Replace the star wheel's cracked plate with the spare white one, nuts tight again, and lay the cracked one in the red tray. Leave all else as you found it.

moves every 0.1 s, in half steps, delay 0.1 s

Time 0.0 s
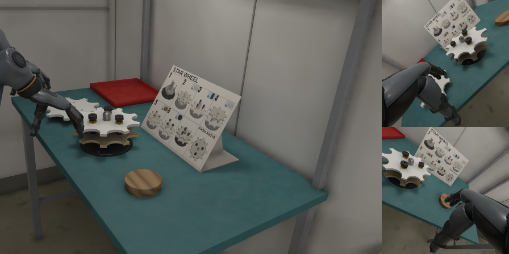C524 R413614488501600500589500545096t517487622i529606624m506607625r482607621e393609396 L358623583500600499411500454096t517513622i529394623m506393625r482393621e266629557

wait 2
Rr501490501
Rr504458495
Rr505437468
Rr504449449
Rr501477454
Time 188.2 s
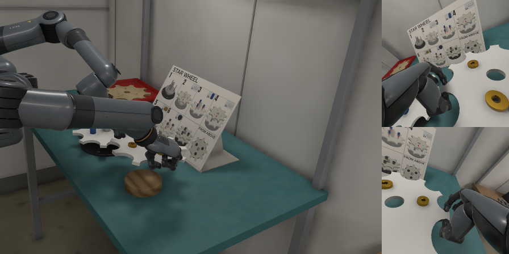C524 R491635488499598520598497522006t517530606i525561610m506544564r487542557e418562403 L455636534517598494454503411006t517470606i525439610m506456564r487459557e384559580

R454476585500486500500 L437476565499490499500
R449484585501486499500 L433486563500490500500
R447488583501486499500 L432488562501490501500
R447490583500486500500 L432490562501490501500
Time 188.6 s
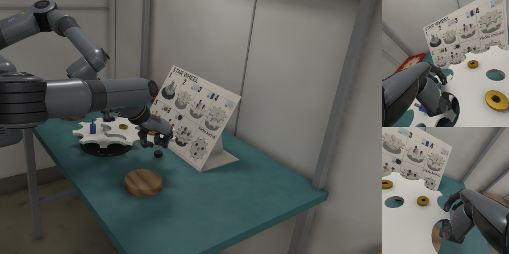C524 R483629503497598519596497529007t516530606i525561610m506545563r487542557e428562407 L444629546519598495461503408006t517470606i525439610m506455563r487458557e373553593

R447490583500486500500 L432490562500490500500
R447490583500486500500 L432490562500488500500
R446490584500486500500t504518492i498478484r500501499 L432488562500488500500
R446490584503486500500 L433490563500490500500
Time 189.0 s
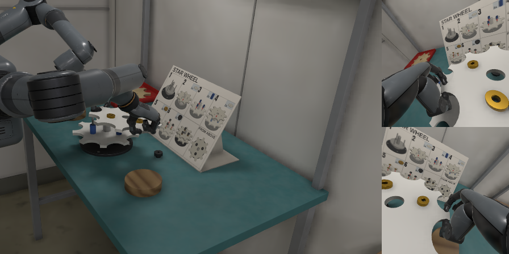C524 R471627522496598518592497538006t516530606i525561610m506545563r487542557e442561417 L428627562519598497471503404006t517470606i525439610m506455563r487458557e358550603

R449490585503486500500e562492577 L435492562500490500500
R447494586500484500500e559488588 L433494560500488500500
R450504577500486500500 L439504555499490501500
R457516565503490500500 L449516548500492503500
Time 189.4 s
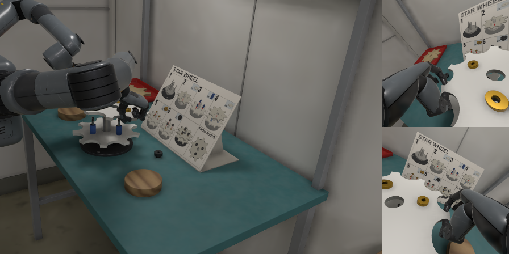C524 R461625538494598518589497546007t517530606i525561610m506545563r486543556e455559434 L415625574519598499479503402006t517470606i525439610m506455563r487458557e340549611

R469524548503492500500 L464524532501496501500t503482493i498522483r500499500
R484528524 L483526514
R493522507500496500500 L496522501500500500500
hold
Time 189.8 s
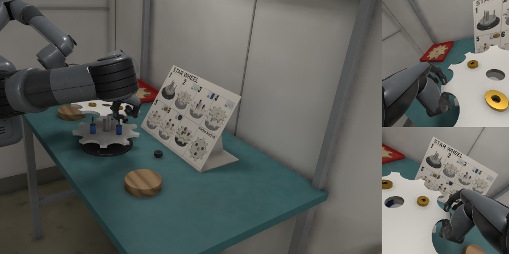C524 R453629551492598518586497551007t516530606i525561610m506545563r486543556e462560447 L404629583519598500485503401006t517470606i525439610m506455563r486457557e331551614

hold
hold
hold
hold
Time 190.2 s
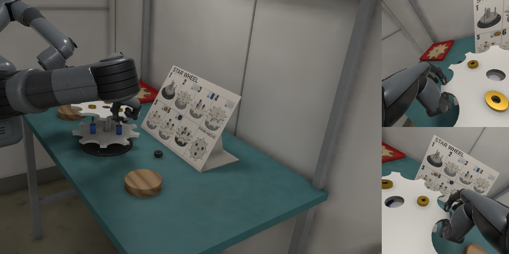C524 R453630551493598518585497552007t517530606i525561610m506545563r486543556e462560447 L404631583518598500486502401006t517470606i525439610m506455563r486457557e331552614

hold
hold
R499508501507498496500 L503508497507502496500
R500518500514500492500t504518493i498478483 L504518499511504492500
R499522499 L503522497509504492500
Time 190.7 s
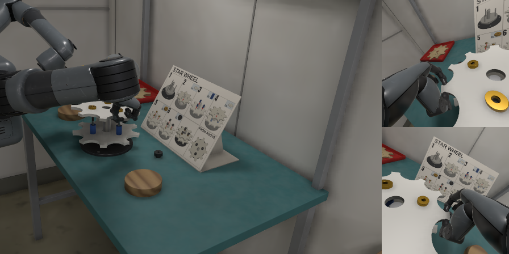C524 R453631551494598520585495552007t517530606i525561610m506545563r486543556e462561447 L404631584519598502486505401006t517470606i525439610m506455563r486457557e332552614

R497522500 L501522496i498523482
R499522501 L501522499
R499524501 L501524499e516506499
R497530500 L501530496e518506499
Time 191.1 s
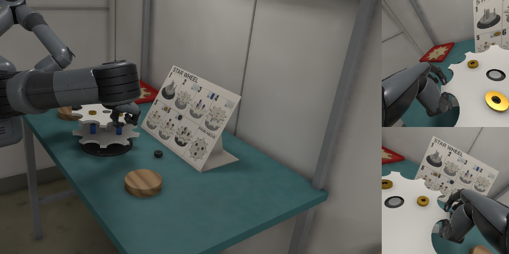C524 R453636551496597524586491551007t517530607i525561610m506545563r486543556e463563447 L405636584523597506485509402007t517470607i525439610m506455563r486457557e335554614

R499532499 L501532496
R499528499 L501528496
R497522500 L501522496
L500512497
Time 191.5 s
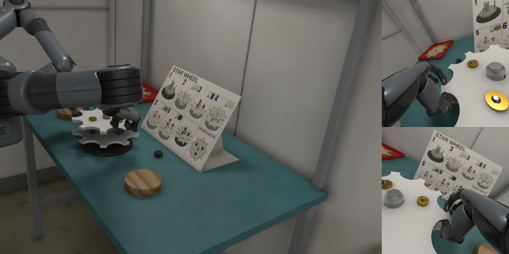C524 R453642551496597524586491551007t517530607i525561610m506545563r486543556e464565450 L405643584522597505485509401007t517470607i525439610m506455563r486457557e339556614

R497504500
hold
hold
Rt502510497i499487492 L501502496t502491497i499513492
Rt500501500i500499500 Lt500499500i500501500
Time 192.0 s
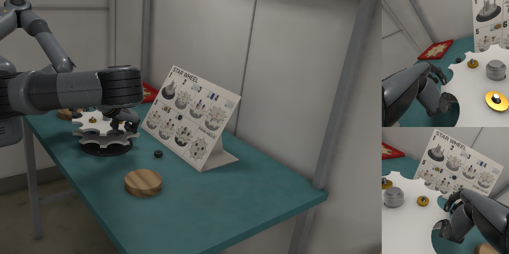C524 R453643551496597524586491551007t517529607i525561610m506545563r486543556e464566450 L405644584523597506485509402007t516471607i525439610m506455563r486457557e340557614

Rt500499500i500501500 Lt500501500i500499500
Rt500498500i500502500 Lt500502500i500499500
Rt500497499i500501499 Lt500503499i500499499
Rt501497500i500502499 Lt500503500i500498499
